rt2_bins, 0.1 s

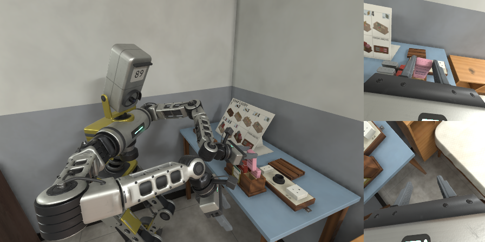R 522 -237 151, 49 8 -87, 9 -99 -4, 62. L 607 35 218, 79 55 -27, 55 -83 -8, 41. Base. Camera 510 -626 628, -26 89 -38, 96 26 -5

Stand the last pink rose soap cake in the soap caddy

0 128 128 128 128 128 128 111 128 129 119 129 128 127 187 128 128 128
